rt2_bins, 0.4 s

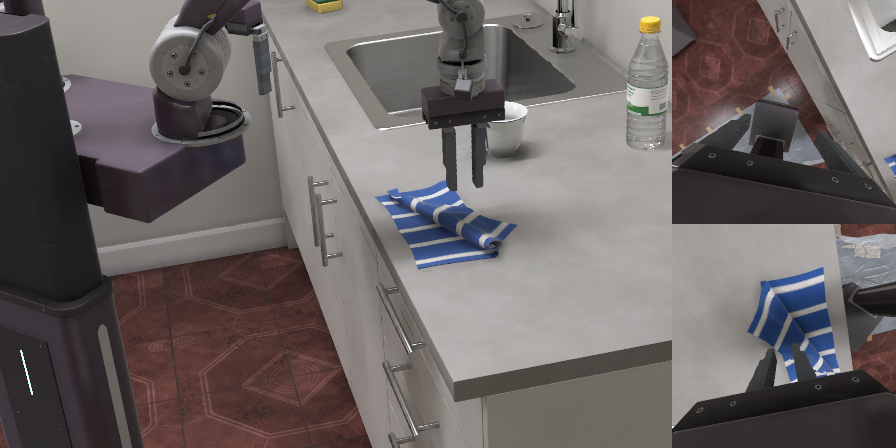R 258 -513 70, 0 1 -100, -68 73 1, 28. L 343 -24 128, 0 0 -100, 0 -100 0, 110. Camera -1067 -1238 787, 72 53 -46, 55 -83 -9

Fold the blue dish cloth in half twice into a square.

0 128 80 103 127 127 130 191 128 128 128 128 128 128 0
